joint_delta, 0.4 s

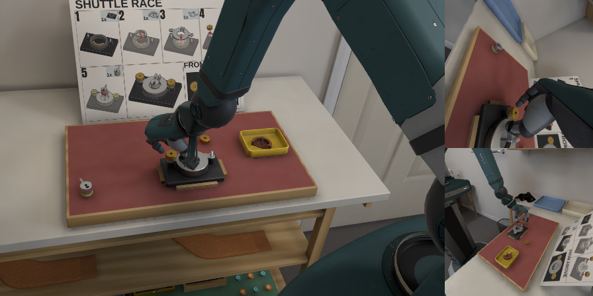R joints -5 47 114 -24 -35, 613 43 79, 21 -32 -92, 85 53 0, 21, tips 15 22 124, 15 72 125, 6 44 74. Torso joints 716. Base. Camera -46 398 689, 63 -47 -62, -53 -84 9

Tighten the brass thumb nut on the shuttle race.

R498501506485473494t500504500i500495500m500500500 B500500500
